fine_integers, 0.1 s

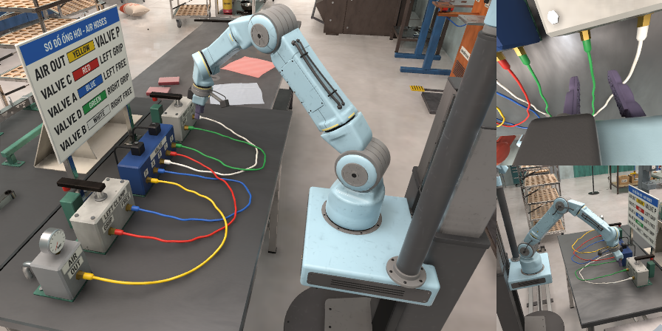R 597 -277 113, 23 0 -97, -1 -100 0, 39. Base. Camera 199 798 692, 16 -80 -58, -98 -20 0
59681,-27743,11313,-31199,97,-3573,3888,0,0,0

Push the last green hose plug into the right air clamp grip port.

56103,-25921,15124,-31273,97,-2879,7188,2,19,0
